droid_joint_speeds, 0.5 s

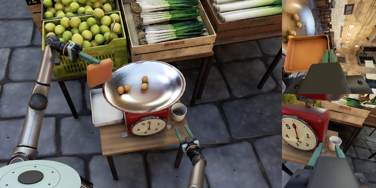R joints 105 42 -137 70 -145 -32 -118, 662 -206 724, 61 71 -34, 78 -63 8, 41. L joints 97 32 -28 39 117 -97 42, 563 214 1075, 17 -97 -14, 7 -13 99, 2. Torso joints 61. Camera 42 -389 1983, 45 32 -83, 56 -83 -1

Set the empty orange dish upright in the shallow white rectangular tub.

[0.00, 0.00, 0.00, 0.00, 0.00, 0.00, 0.00, 0.48, -0.16, 0.32, 0.00, 0.42, -0.13, -0.28, -0.45, 1.00, 0.000]
